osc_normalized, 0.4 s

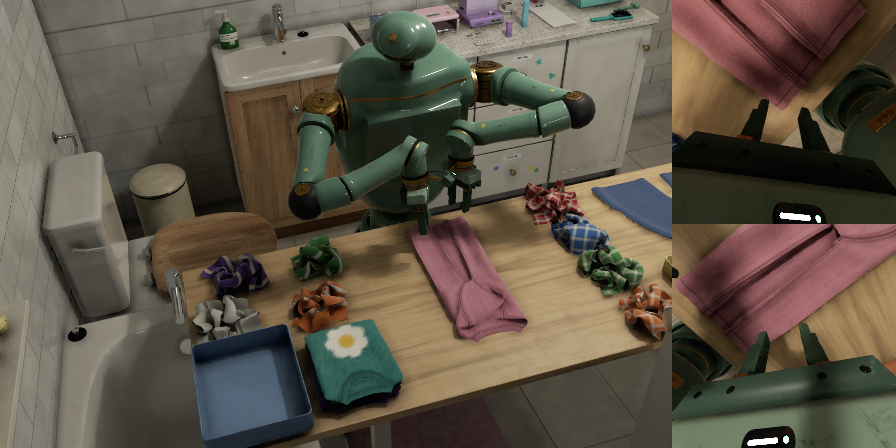R 395 -58 95, 19 9 -98, 90 -41 14, 42. L 312 77 71, 7 -4 -100, -92 -38 -5, 42. Base. Camera 1745 -585 1243, -77 17 -62, 26 96 -7

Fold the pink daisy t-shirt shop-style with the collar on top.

[-0.380, 0.015, -0.171, -0.049, 0.035, 0.381, 0.23, -0.025, -0.001, -0.098, 0.059, -0.061, -0.439, 0.23, 0.000, 0.000, 0.000]
